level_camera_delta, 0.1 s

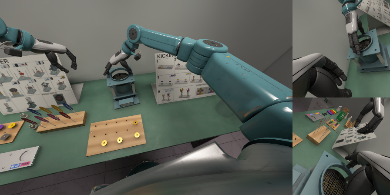R -147 360 437, -3 100 -1, -100 -3 -4, 96, tips 3 -8 121, 24 129 112, 4 114 125. L -358 280 384, 0 100 0, -57 0 -82, 19, tips 15 -30 125, 21 -64 126, 4 -64 125. Base. Head -19 53. Camera 533, 0 80 60, 100 0 0

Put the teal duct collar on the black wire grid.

R500502499500500500500t500502500i500500500m501497500 L500500500500500500501t500500500i500500500m500500500 B500500500 E501500
